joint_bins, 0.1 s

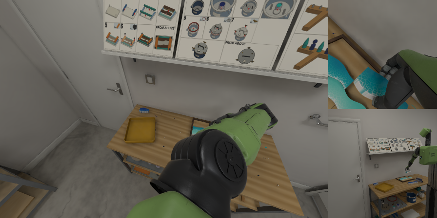R joints -62 63 33 31 120, -45 -749 1004, -5 17 -98, 47 -87 -17, 42, tips 14 18 124, 23 75 126, 6 74 125, -11 44 55. Torso joints 937. Base. Head -57 46. Camera 94 -69 1694, 38 -59 -72, -84 -54 0

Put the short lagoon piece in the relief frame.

128 128 128 128 128 72 128 128 128 128 128 128 128 128 128 128 128 128 120 128 128 128 128 128
